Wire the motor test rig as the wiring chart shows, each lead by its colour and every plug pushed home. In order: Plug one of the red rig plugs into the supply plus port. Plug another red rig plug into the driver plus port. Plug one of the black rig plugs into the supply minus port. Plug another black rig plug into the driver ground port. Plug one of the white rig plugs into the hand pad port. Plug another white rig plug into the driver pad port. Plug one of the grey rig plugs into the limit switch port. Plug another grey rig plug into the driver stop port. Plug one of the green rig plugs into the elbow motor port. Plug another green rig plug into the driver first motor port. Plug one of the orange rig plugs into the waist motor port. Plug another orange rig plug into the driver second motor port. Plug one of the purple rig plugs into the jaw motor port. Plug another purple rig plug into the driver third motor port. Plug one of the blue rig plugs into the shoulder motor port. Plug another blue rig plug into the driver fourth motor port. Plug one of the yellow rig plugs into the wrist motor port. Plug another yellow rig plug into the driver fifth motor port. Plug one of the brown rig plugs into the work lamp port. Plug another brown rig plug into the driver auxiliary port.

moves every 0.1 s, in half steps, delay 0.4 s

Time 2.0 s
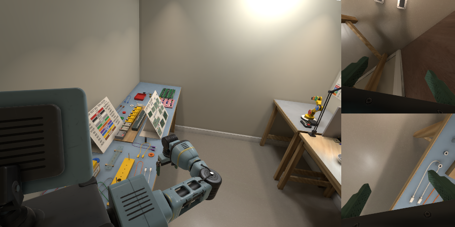C529 R509705448500600500414500448110e546649381 L361723345500600500414500449110e326696282

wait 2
B499497500
B498494501
B497491501
B497489501
B496486501
B495483501
B494480502
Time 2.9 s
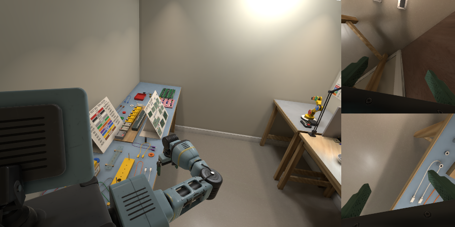C529 R510705449500600500415500448110e548649382 L363723345500600500414500449110e328696282

B493478502
B492476502
B492474502
B492472503
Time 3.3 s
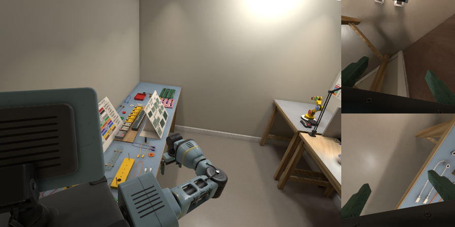C529 R517705451500600500415500448110e555649384 L369723347500600500414500448110e335696284

B491470503
B490468503
B489466503
B489465503
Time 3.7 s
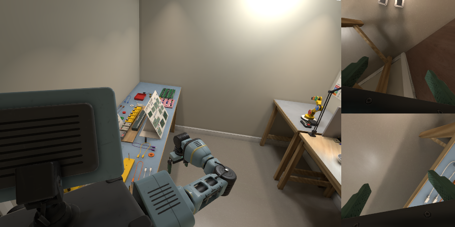C529 R527705454500600500415500447110e566649388 L380723349500600500415500448110e347696286

B489464503
B489462503
B488461504
B488461504
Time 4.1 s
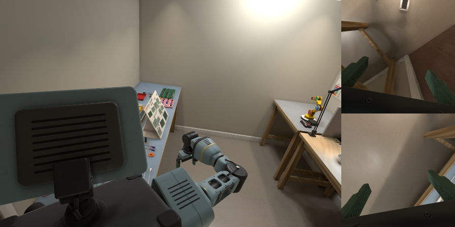C529 R540705459500600500416500446110e580649393 L395723352500600500415500447110e361696288

B488460504
B488460503
B488460503
B488460503
